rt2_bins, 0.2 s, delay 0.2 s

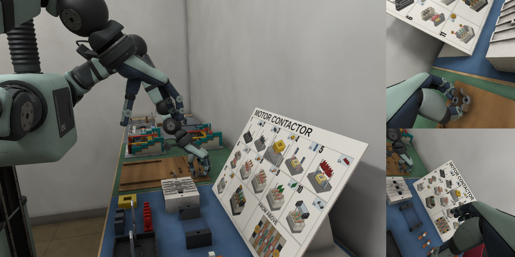R 368 -295 304, -1 0 -100, 95 30 0, 81, tips 13 -10 103, 18 89 104, 3 90 105, -11 90 102. L 527 93 14, 0 0 -100, -92 38 0, 22, tips 12 -22 104, 20 -56 105, 6 -56 106, -8 -34 55. Base. Camera 367 -780 394, 16 96 -23, 98 -17 -4

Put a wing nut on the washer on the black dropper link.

0 128 128 128 128 128 128 0 128 128 128 128 128 128 128 128 128 128 128 128 128 128 128 128 128 128 222 128 126 128 128 130 128 128 130 128 128 128 128 128 128 128
